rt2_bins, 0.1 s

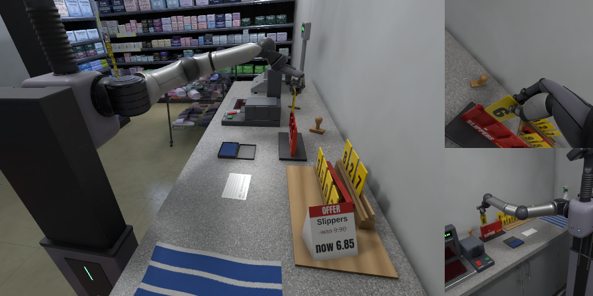R 415 -638 211, 1 -11 -99, -5 -99 11, 0, tips 12 33 104, 20 42 106, 5 44 105, -9 37 47. Base. Camera -490 -554 484, 84 21 -50, 20 -98 -6

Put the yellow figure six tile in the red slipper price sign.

0 129 128 123 128 127 127 255 128 128 128 128 128 128 128 128 128 128 128 128 128 128 128
